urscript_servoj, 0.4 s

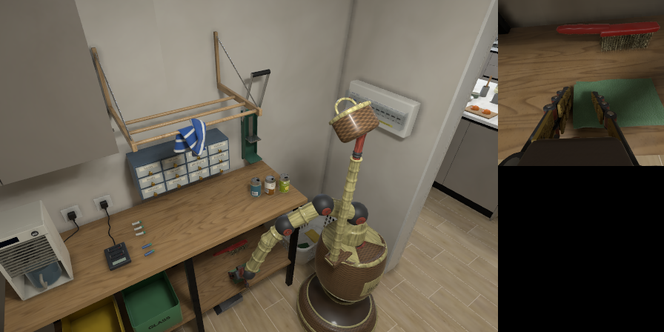R joints -67 65 46 46 -85 36 145, 442 562 352, 64 2 -77, -1 -100 -3, 44. Torso joints 22. Camera -699 1149 2130, 70 -43 -57, -53 -85 0
servoj([-1.1723, 1.1300, 0.7971, 0.8059, -1.4805, 0.6260, 2.5394])
rq_move(170)
set_torso([0.022])

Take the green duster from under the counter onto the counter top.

servoj([-1.1727, 1.1676, 0.7771, 0.7803, -1.4673, 0.6273, 2.5272])
